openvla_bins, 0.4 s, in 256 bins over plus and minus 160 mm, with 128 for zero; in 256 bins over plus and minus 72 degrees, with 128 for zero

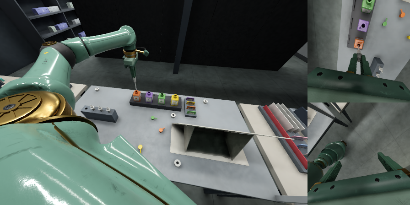R 549 377 -68, 0 66 75, 77 48 -42, 110. L -126 -175 647, -1 66 75, -16 74 -65, 12. Base. Head 39 49. Camera 636, 0 -66 -75

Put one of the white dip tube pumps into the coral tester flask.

128 128 128 128 128 128 255 126 140 140 129 129 127 0 128 128 128 128 128
